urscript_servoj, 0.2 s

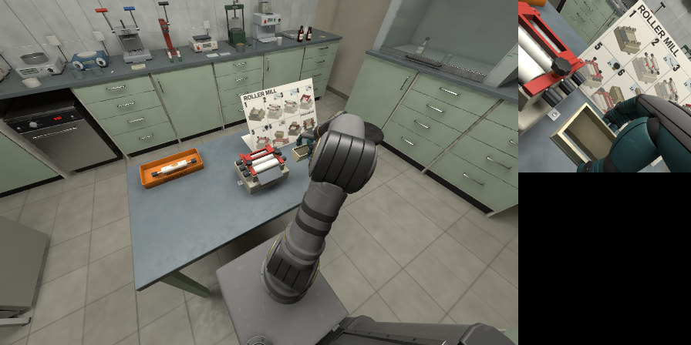R joints 62 17 8 100 38 47 -77, 396 -319 140, 0 0 -100, 100 -1 0, 49, tips 13 8 105, 18 69 105, 3 69 105. Torso joints 514. Base. Head -29 50. Camera 7 120 643, 56 -32 -76, -49 -87 0
servoj([1.0829, 0.2971, 0.1417, 1.7390, 0.6671, 0.8136, -1.3396])
rq_move(101)
set_thumb([0.013, 0.008, 0.105])
set_index([0.018, 0.069, 0.105])
set_middle([0.003, 0.069, 0.105])
set_torso([0.514])
set_base([0.000, 0.000, 0.0000])
set_head([-0.5109, 0.8689])

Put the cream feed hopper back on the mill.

servoj([1.0119, 0.1834, 0.1428, 1.6945, 0.5843, 0.9033, -1.1482])
rq_move(148)
set_thumb([0.014, 0.029, 0.102])
set_index([0.018, 0.056, 0.103])
set_middle([0.003, 0.060, 0.103])
set_base([0.000, 0.000, -0.0002])
set_head([-0.5096, 0.8678])
